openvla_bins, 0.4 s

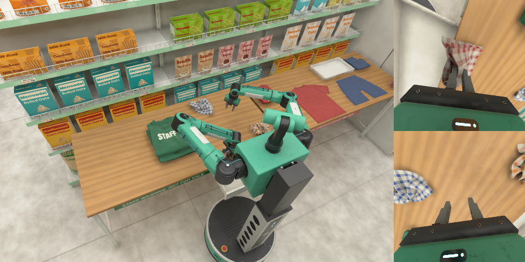R 257 -179 1961, -8 57 82, 87 45 -22, 43. L 220 146 1783, -12 48 87, -58 -74 33, 13. Base. Camera 2359, 4 -63 -77

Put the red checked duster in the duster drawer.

128 128 128 128 128 128 101 128 120 123 109 131 115 0 128 128 128
